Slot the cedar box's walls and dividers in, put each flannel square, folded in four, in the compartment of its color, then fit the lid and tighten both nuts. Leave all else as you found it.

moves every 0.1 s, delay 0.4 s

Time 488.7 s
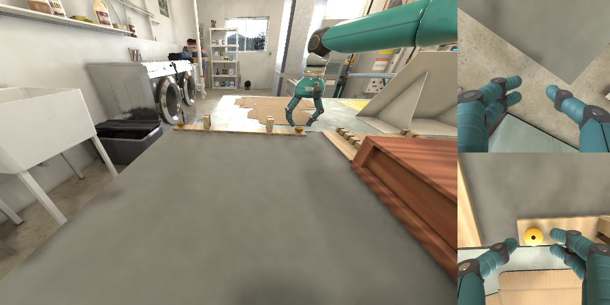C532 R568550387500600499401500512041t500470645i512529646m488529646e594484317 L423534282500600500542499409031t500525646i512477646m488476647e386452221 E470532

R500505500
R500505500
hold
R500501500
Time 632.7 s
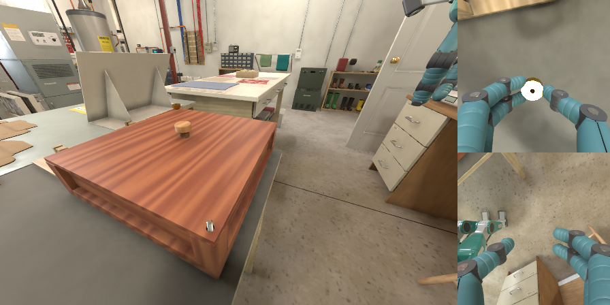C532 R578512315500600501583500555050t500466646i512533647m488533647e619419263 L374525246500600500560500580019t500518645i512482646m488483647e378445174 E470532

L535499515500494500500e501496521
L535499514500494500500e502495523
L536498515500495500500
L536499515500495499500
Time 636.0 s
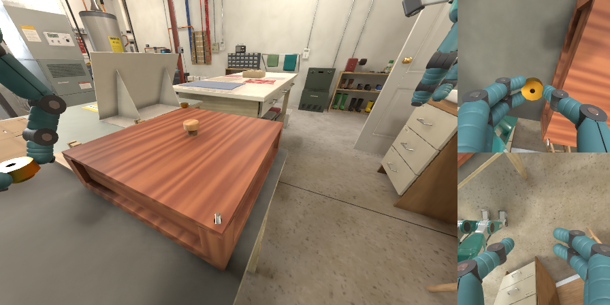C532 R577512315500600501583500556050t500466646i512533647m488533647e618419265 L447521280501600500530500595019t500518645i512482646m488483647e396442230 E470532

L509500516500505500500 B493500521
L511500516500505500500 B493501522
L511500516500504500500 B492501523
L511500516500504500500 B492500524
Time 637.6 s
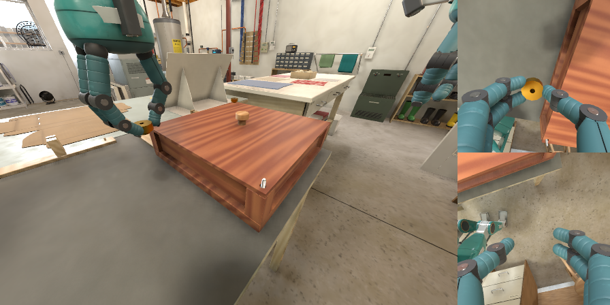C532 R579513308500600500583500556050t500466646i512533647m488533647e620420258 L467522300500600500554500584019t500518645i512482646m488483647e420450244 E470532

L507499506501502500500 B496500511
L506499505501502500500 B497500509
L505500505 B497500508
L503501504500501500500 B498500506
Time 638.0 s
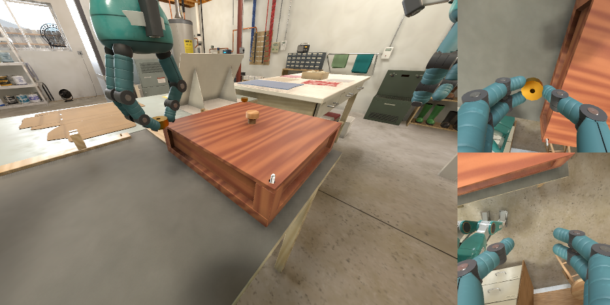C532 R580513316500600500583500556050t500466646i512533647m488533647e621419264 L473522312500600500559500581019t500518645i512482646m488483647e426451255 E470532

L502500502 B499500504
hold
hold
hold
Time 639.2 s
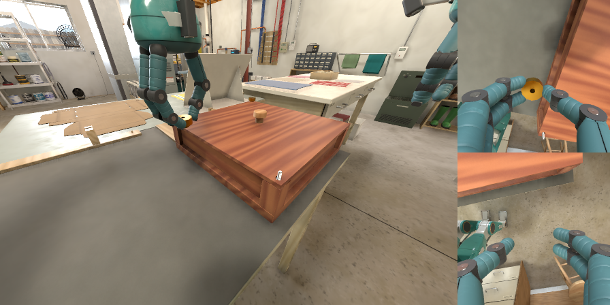C532 R575513316500600501583500556050t500466646i512533647m488533647e616420264 L480522312500600501559499581019t500518645i512482646m488483647e428451259 E470532

L530502488500496500500
L529502486500497500500
L528502485500497499500
L528501485500497499500
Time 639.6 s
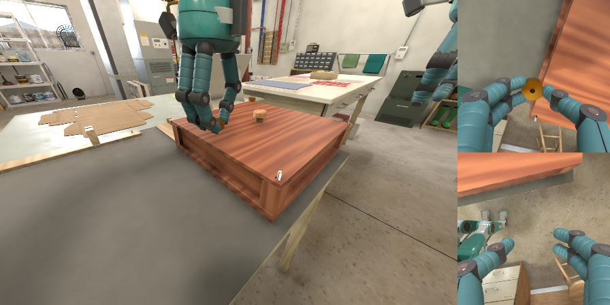C532 R575513316500600501583500556050t500466646i512533647m488533647e616420264 L493522308500600500554500584019t500518645i512482646m488483647e437450262 E470532

L525501485500497500500
L521501486500497500500
L516501489
L512501492500499500500
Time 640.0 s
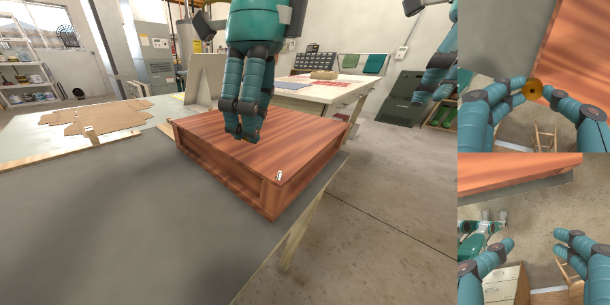C532 R575513316500600501583500556050t500466646i512533647m488533647e616420264 L506523301501600500550500587018t500518645i512482646m488484647e444449263 E470532

L506500496
hold
hold
hold
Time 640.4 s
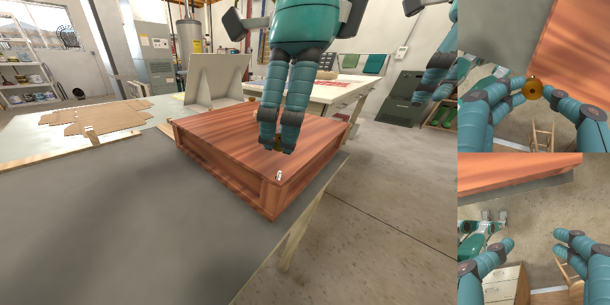C532 R575513316500600501583500556050t500466646i512533647m488533647e616420264 L514523296500600500547500588018t500518645i512482646m488484647e449449263 E470532

hold
L500502500
L500505500
L500507500
L499508500
L499509500
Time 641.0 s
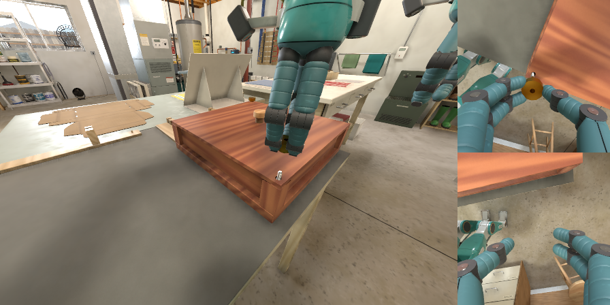C532 R575513316500600501583500556050t500466646i512533647m488533647e616420264 L514523296500600500547500588018t500518645i512482646m488484647e449449263 E470532

L499510499
L500510499
L500509500
L500506500
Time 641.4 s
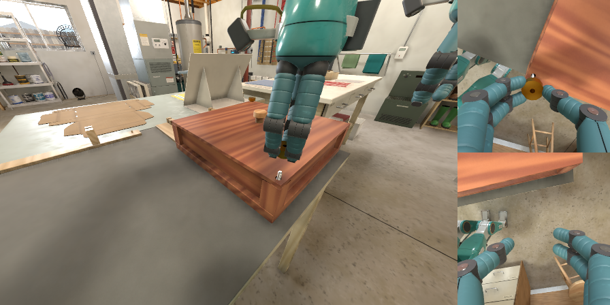C532 R575513316500600501583500556050t500466646i512533647m488533647e616420264 L514527296500600500547500588018t500518645i512482646m488484647e449451263 E470532

L499504500
hold
hold
hold
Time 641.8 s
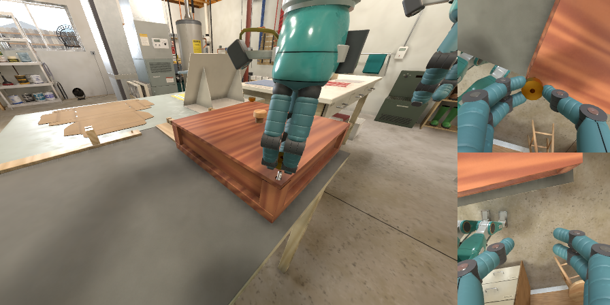C532 R575513316500600501583500556050t500466646i512533647m488533647e616420264 L514531296500600500547500588018t500518645i512482646m488484647e449453264 E470532

L500500500
L500501500
hold
L500501500
L500501500
L500501500
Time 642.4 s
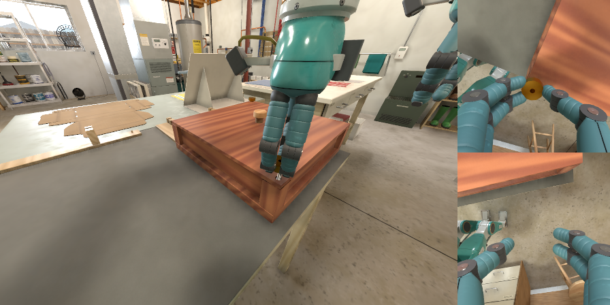C532 R575513316500600501583500556050t500466646i512533647m488533647e616420264 L514532296500600500547500588018t500518645i512482646m488484647e449453264 E470532

L500501500
L500502500
hold
L500500500
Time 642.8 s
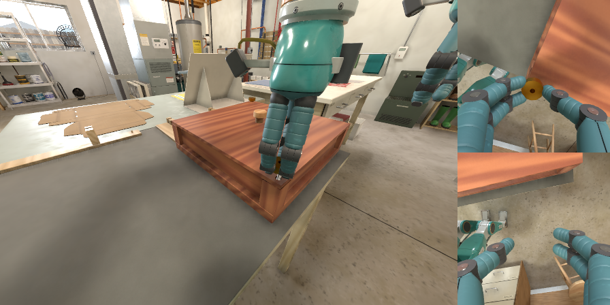C532 R575513316500600501583500556050t500466646i512533647m488533647e616420264 L514532296500600500547500588018t500518645i512482646m488484647e449453264 E470532

hold
hold
hold
hold
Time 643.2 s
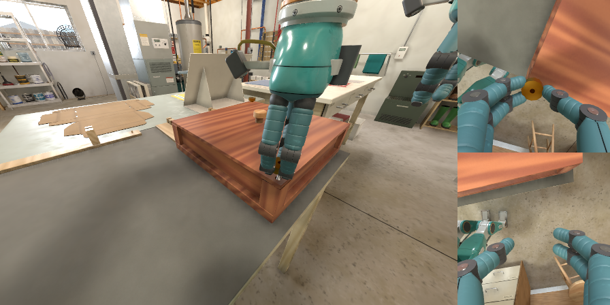C532 R575513316500600501583500556050t500466646i512533647m488533647e616420265 L514532296500600500547500588018t500518645i512482646m488484646e449454264 E470532

hold
hold
hold
L501500500
L501501501
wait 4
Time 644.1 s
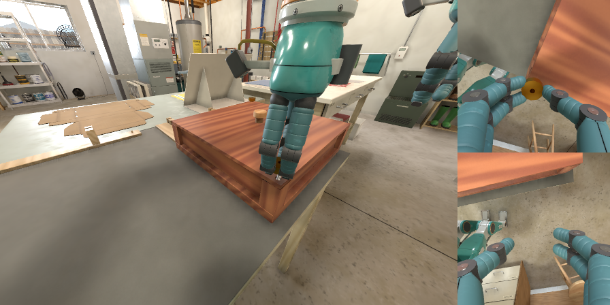C532 R575513316500600501583500556050t500466646i512533647m488533647e616420264 L514532296500600500547500588018t500518645i512482646m488484646e450454264 E470532

hold
hold
L500500500
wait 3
L500501500
hold
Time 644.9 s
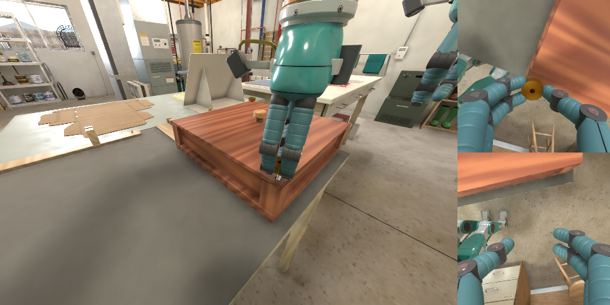C532 R575513316500600501583500556050t500466646i512533647m488533647e616420265 L514532296500600500547500588018t500518645i512482646m488484646e450454264 E470532

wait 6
Lt500487494i500511496m500510496
Lt500485494i500513496m500511496
hold
L501499500
L500499499
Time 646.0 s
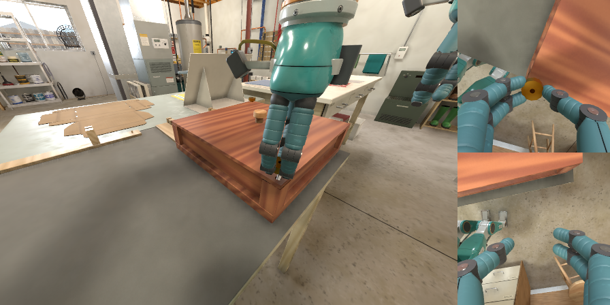C532 R575513316500600501583500556050t500466646i512533647m488533647e616420264 L514532296500600500547500588018t500518645i512482646m488484646e450454264 E470532

L499499500
L499498502
hold
L500500500
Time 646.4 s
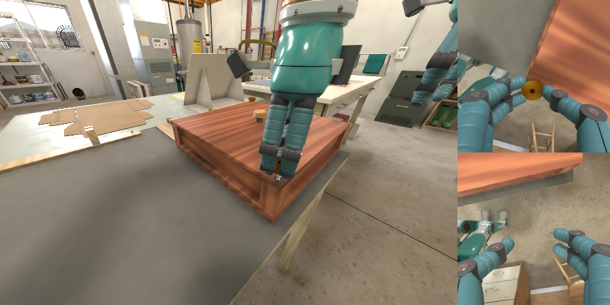C532 R575513316500600501583500556050t500466646i512533647m488533647e616420264 L514532296500600500547500588018t500518645i512483646m488484646e450454264 E470532

L500502500
hold
L500502500
hold
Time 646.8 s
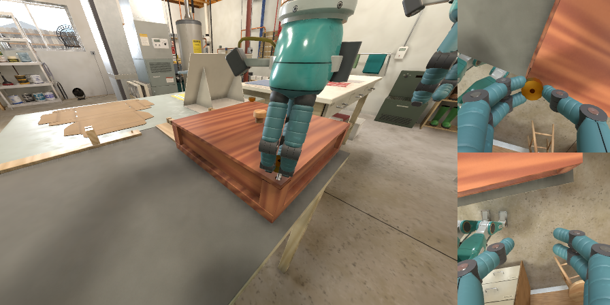C532 R575513316500600501583500556050t500466646i512533647m488533647e616420264 L514532296500600500547500588018t500518645i512483646m488484646e449453264 E470532

L500502500
L500502499
L500501500
L501500500
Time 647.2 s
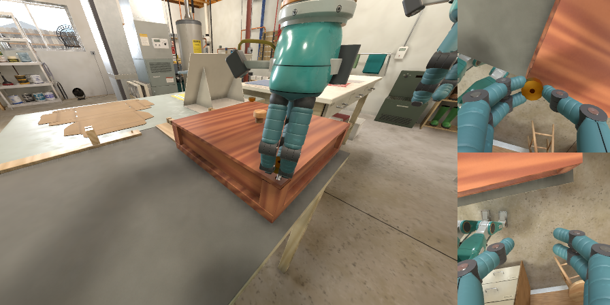C532 R575513316500600501583500556050t500466646i512533647m488533647e616420264 L514532296500600500547500588018t500518645i512483646m488484646e449454264 E470532

hold
L501501500
hold
L500502500
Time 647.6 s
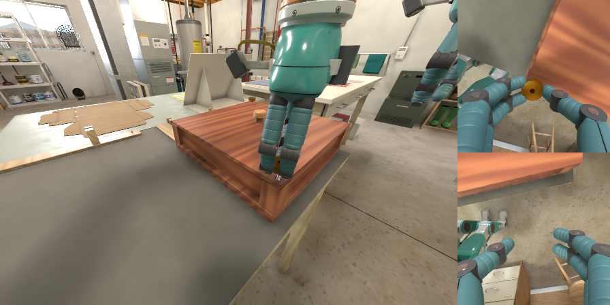C532 R575513316500600501583500556050t500466646i512533647m488533647e616420265 L514532296500600500547500588018t500518645i512483646m488484646e450454264 E470532

hold
L502501499
L502500499
L501500499
L500499498
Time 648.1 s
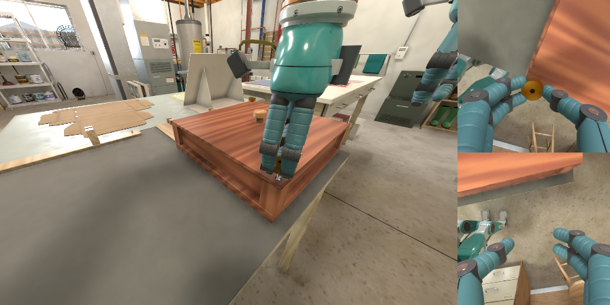C532 R575513316500600501583500556050t500466646i512533647m488533647e616420264 L514533296500600500547500588017t500518645i512483646m488484646e450454264 E470532

hold
L499499500
L499501501
L500502501
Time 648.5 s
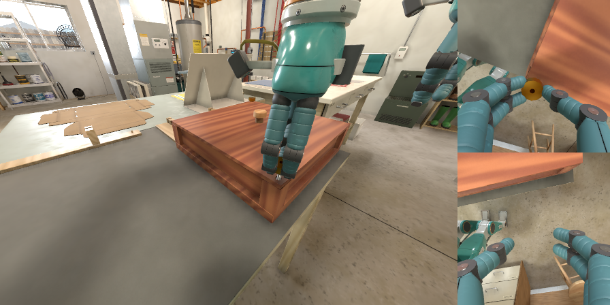C532 R575513316500600501583500556050t500466646i512533647m488533647e616420264 L514533296500600500547500588018t500518645i512483647m488484646e450454264 E470532

hold
L500502500
L500502500
L500502500i500513494
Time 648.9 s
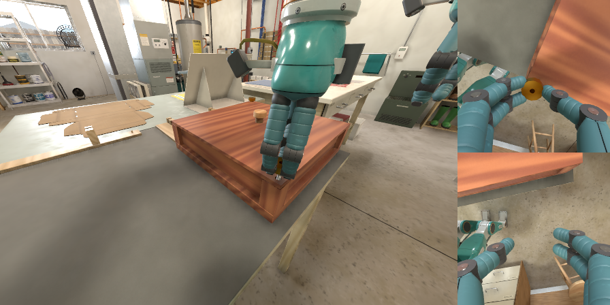C532 R575513316500600501583500556050t500466646i512533647m488533647e616420264 L514533296500600500547500588018t500518645i512483647m488484646e450454264 E470532

hold
L500502500
hold
L500502500
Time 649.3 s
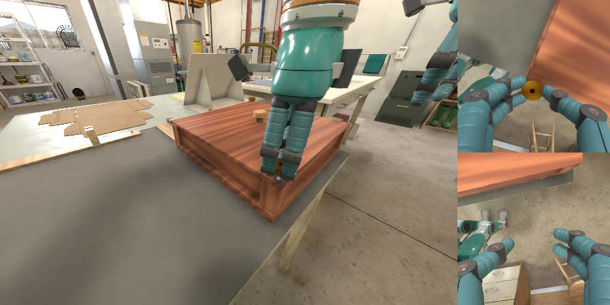C532 R575513316500600501583500556050t500466646i512533647m488533647e616420264 L514533296500600500547500588018t500518645i512483646m488484646e450454264 E470532

hold
L500501500
L500501500
L499502500
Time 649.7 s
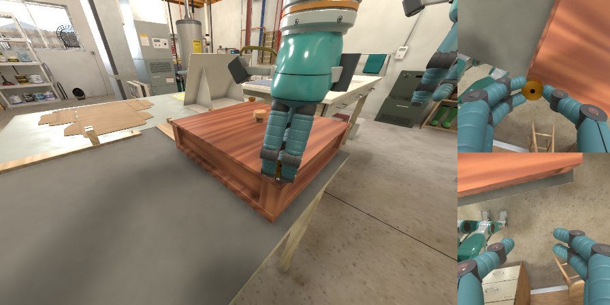C532 R575513316500600501583500556050t500466646i512533647m488533647e616420264 L514534296500600500547500588017t500518645i512483646m488484646e450455264 E470532

L499502500
hold
L499502500
hold
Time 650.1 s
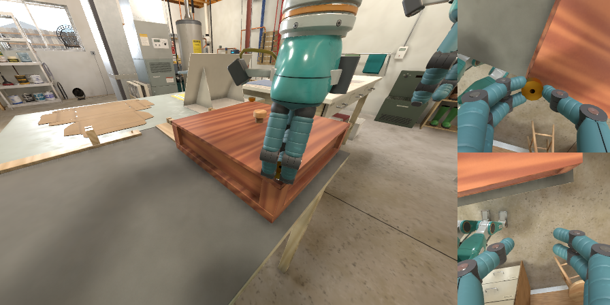C532 R575513316500600501583500556050t500466646i512533647m488533647e616420264 L514535296500600500547500588017t500518645i512483646m488484646e450455264 E470532

L500503500
hold
L500502500
L500501500499500500500
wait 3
L500500500i500512496
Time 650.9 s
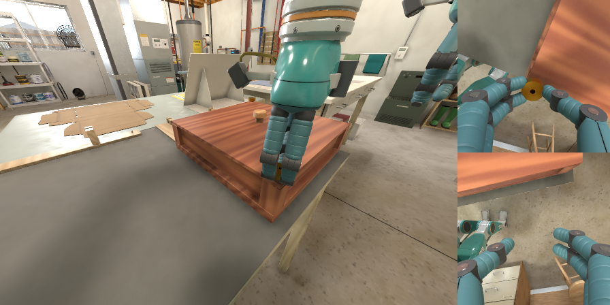C532 R575513316500600501583500556050t500466646i512533647m488533647e616420265 L514535296500600500547500588017t500518645i512483645m488484646e450455264 E470532

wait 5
Lt500487495i500511497m500509497
Lt500488495i500510497m500508497
L500501500500506500500t500488496m500508498
L500501500500514500500t500489496i500509497m500507498
L500501500500518500500
L500501500500520500500
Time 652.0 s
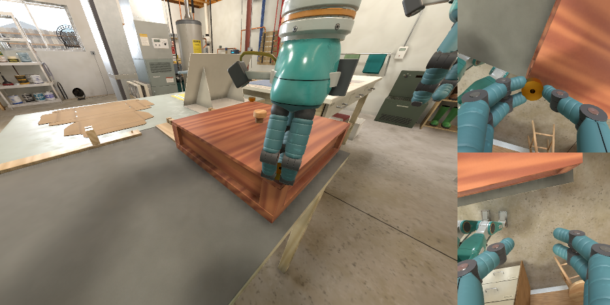C532 R575513316500600501583500556050t500466646i512533647m488533647e616420264 L514535296500600499547500588018t500518645i512483646m488484646e450455264 E470532

L500501500500520500500
L500501500500520500500
L500501500500519500500
L500501500500519500500
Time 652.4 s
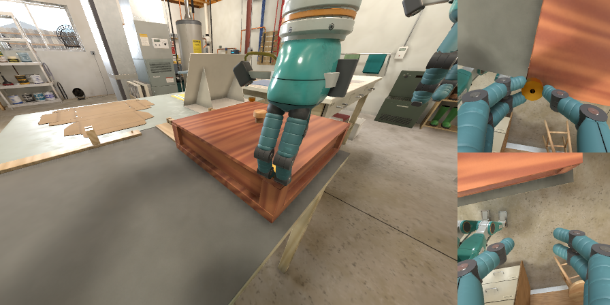C532 R575513316500600501583500556050t500466646i512533647m488533647e616420265 L514535296500600499567500574018t500518645i512483646m488484646e450456264 E470532

L500501500500520500500
L500501500500520500500
L500501501500519500500
L501501501500519500500
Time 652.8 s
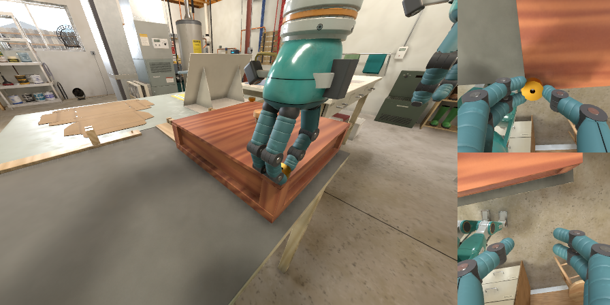C532 R575513316500600501583500556050t500466646i512533647m488533647e616420265 L514535296500600499586501551018t500518645i512483646m488484646e450457264 E470532

L501501501500519500500
L500500501500519500500
L500500500500520499500
L501501501501520499500
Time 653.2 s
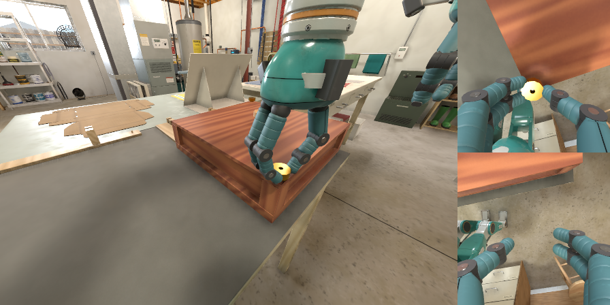C532 R575513316500600501583500556050t500466646i512533647m488533647e616420265 L514535296499600499597501524018t500518645i512483646m488484646e450458265 E470532

L501501501501519500500
L501501501500519500500
L501501501500519500500
L501500501500519500500
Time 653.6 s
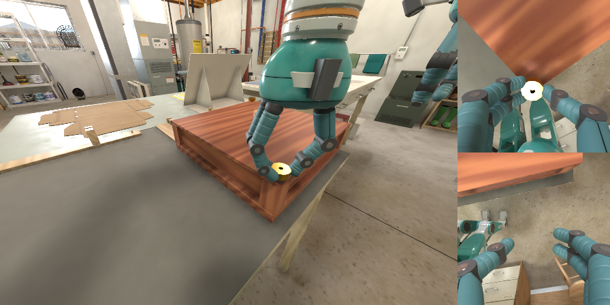C532 R575513316500600501583500556050t500466646i512533647m488533647e616420265 L514535295500600499600500494018t500518645i512483646m488484646e449459265 E470532

L501501501500519499500
L501501501500520499500
L501500501500520500500
L501500501500519500500
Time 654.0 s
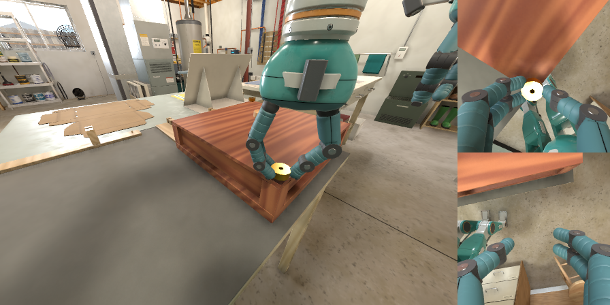C532 R575513316500600501583500556050t500466646i512533647m488533647e616420265 L515535295499600499594501466018t500518645i512483646m488484646e449460265 E470532

L501501501500519500500
L501501501500519500500
L501500501500519499500
L501500501500519499500
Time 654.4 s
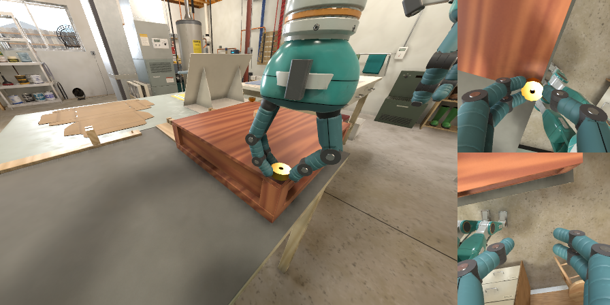C532 R575513316500600501583500556050t500466646i512533647m488533647e616420265 L515535295499600500580501439018t500518645i512483646m488484646e449460265 E470532

L502501501500519500500
L502501500500520500500
L502501500500520499500
L502501501500519499500
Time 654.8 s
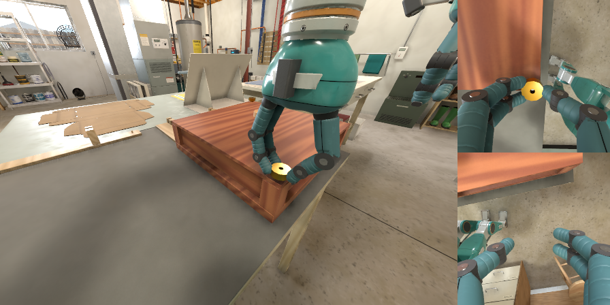C532 R575513316500600501583500556050t500466646i512533647m488533647e616420265 L514535295499600500559500419018t500518645i512483646m488484646e448461265 E470532

L502500500500519500500
L502500500500520500500
L502501500500520499500
L502501500500519499500t500490497i500508498
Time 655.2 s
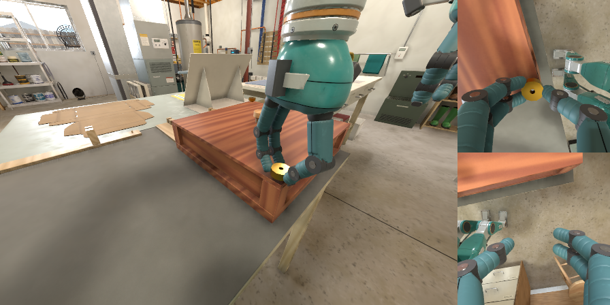C532 R575513316500600501583500556050t500466646i512533647m488533647e616420265 L514535295499600500532500405018t500518645i512483646m488484646e448462265 E470532

L502500500500519500500
L502501500500520500500
L502501500500520500500
L502500500500520500500
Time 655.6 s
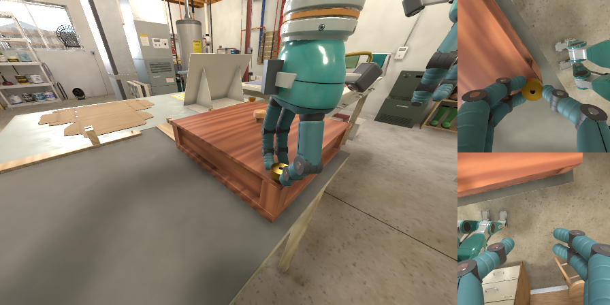C532 R575513316500600501583500556050t500466646i512533647m488533647e616420264 L514535295499600500504501400018t500518645i512483646m488484646e447462265 E470532

L502501500500520499500
L502501500500519499500
L502500499500519500500
L502501499500519500500
